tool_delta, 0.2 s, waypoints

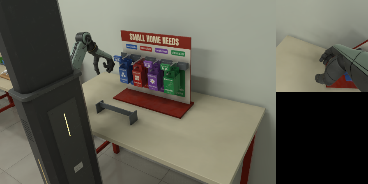R -273 616 1464, -11 99 -1, 82 9 56, 50, tips 19 22 148, 30 91 150, 8 91 150, -13 48 80. Base. Camera 1522, -4 47 88, 100 9 0

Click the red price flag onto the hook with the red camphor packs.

R508517511500501516501t500500500i500499500m500499500r500500500 B500500500
